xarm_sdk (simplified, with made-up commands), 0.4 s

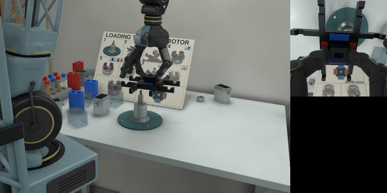R 554 40 184, 0 0 -100, -36 93 0, 29, tips 0 -27 176, 30 95 176, 0 25 178, -30 95 176. Base. Camera -278 -663 514, 70 61 -36, 67 -74 3
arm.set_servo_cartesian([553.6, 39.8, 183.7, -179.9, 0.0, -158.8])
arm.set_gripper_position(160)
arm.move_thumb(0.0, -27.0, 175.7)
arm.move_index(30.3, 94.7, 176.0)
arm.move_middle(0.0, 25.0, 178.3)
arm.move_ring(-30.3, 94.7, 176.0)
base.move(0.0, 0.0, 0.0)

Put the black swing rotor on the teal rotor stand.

arm.set_servo_cartesian([538.3, 59.3, 181.8, -180.0, -0.2, -158.4])
arm.set_gripper_position(77)
arm.move_thumb(0.0, -17.3, 172.0)
arm.move_index(30.3, 95.5, 175.9)
arm.move_middle(0.0, 9.2, 173.1)
arm.move_ring(-30.3, 95.5, 175.9)
